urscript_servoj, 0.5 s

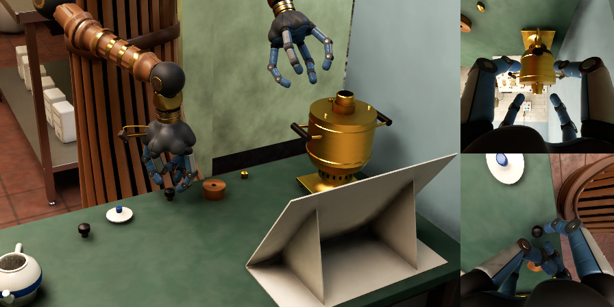R joints -40 -19 37 95 11 -80 -96, 408 -322 52, -1 0 -100, -17 99 0, 0, tips 0 34 121, 32 0 179, 0 32 178, -33 0 178. L joints 4 -25 -13 121 12 -52 -69, 527 79 268, 66 -32 -68, -14 84 -53, 95, tips 0 57 179, 57 0 178, 0 -57 179, -57 0 179. Torso joints 622. Base. Camera 1418 -1290 908, -56 67 -48, 76 65 3
servoj([-0.7056, -0.3319, 0.6430, 1.6640, 0.1979, -1.4041, -1.6835]) # right
rq_move(255) # right
set_thumb([0.000, 0.034, 0.121]) # right
set_index([0.032, 0.000, 0.179]) # right
set_middle([0.000, 0.032, 0.178]) # right
set_ring([-0.033, 0.000, 0.178]) # right
servoj([0.0753, -0.4403, -0.2193, 2.1071, 0.2171, -0.9005, -1.2001]) # left
rq_move(131) # left
set_thumb([0.000, 0.057, 0.179]) # left
set_index([0.057, 0.000, 0.178]) # left
set_middle([0.000, -0.057, 0.179]) # left
set_ring([-0.057, 0.000, 0.179]) # left
set_torso([0.622])
set_base([0.000, 0.000, 0.0000])

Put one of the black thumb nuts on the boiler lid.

servoj([-0.7074, -0.3170, 0.6416, 1.5935, 0.1896, -1.3433, -1.6922]) # right
set_thumb([0.000, 0.035, 0.121]) # right
set_index([0.033, 0.000, 0.179]) # right
set_ring([-0.033, 0.000, 0.179]) # right
set_middle([0.000, -0.058, 0.179]) # left
